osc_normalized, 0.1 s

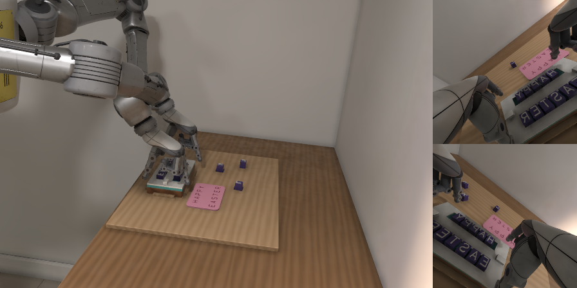R 495 243 902, -1 0 -100, 99 14 -1, 71, tips 9 -10 133, 17 108 136, 7 47 80, -11 43 71. L 469 426 901, -1 0 -100, -99 -15 1, 74, tips 9 10 133, 16 -112 134, 7 -47 80, -11 -43 71. Base. Camera 901 -885 1431, -22 92 -33, 96 27 9

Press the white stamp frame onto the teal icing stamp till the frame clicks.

[0.001, 0.001, 0.006, 0.000, 0.000, 0.000, -0.39, 0.000, 0.000, 0.000, 0.000, 0.000, 0.000, 0.000, 0.000, 0.000, 0.000, 0.000, 0.000, 0.001, 0.001, 0.004, 0.000, 0.000, 0.000, -0.41, 0.000, 0.000, 0.000, 0.000, 0.000, 0.000, 0.000, 0.000, 0.000, 0.000, 0.000, 0.000, 0.000, 0.000, 0.000]
